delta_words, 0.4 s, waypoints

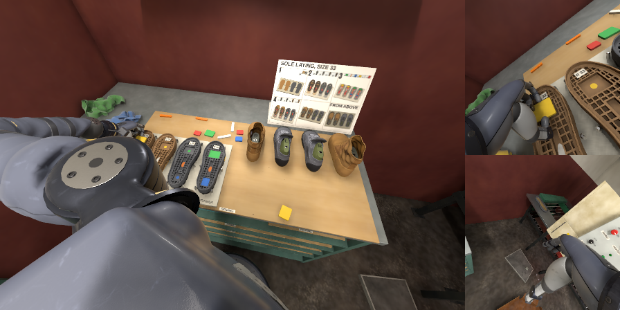R 561 277 -105, 0 100 0, 94 0 34, 96, tips 15 -12 123, 21 106 124, 4 106 125, -13 107 122, -28 104 102. L -416 588 518, 9 99 5, -20 7 -98, 20, tips 17 -22 107, 17 -70 108, 6 -45 65, -10 -42 58, -22 -41 52. Base. Head 45 53. Camera 641, 0 80 60, 100 0 0

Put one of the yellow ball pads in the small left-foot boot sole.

R right 0t500500500 L right 3 down 6 near 4 cw 1 close 15t500496498i501505498m500500500r500501500l500500500 B500500500
